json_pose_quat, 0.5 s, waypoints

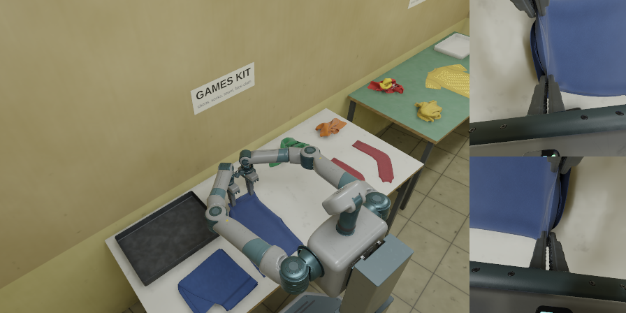R 715 -67 57, -12 0 -99, 99 0 -12, 6. L 715 63 59, -12 -1 -99, -99 0 12, 4. Base. Camera -324 732 1625, 59 -40 -70, -61 -79 -6
{"right": {"position": [0.715, -0.067, 0.057], "rotation": [0.045, -0.705, -0.707, 0.042], "gripper": 0.006}, "left": {"position": [0.715, 0.063, 0.059], "rotation": [0.046, 0.706, -0.705, -0.041], "gripper": 0.004}, "base": [0.000, 0.000, 0.000]}

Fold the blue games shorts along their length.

{"right": {"position": [0.709, -0.068, 0.067], "rotation": [0.049, -0.705, -0.706, 0.052]}, "left": {"position": [0.710, 0.064, 0.068], "rotation": [0.050, 0.706, -0.705, -0.046], "gripper": 0.000}}
